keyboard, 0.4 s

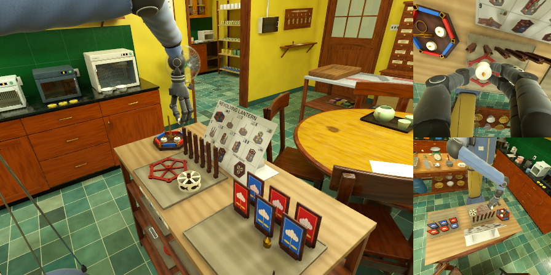R -146 440 1083, -2 100 -5, 66 -2 -75, 28, tips 0 -25 176, 15 26 178, -15 24 178. Base. Camera 679, -2 45 89, 100 5 0

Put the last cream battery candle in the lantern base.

> a41 r29 w102 q10 x15
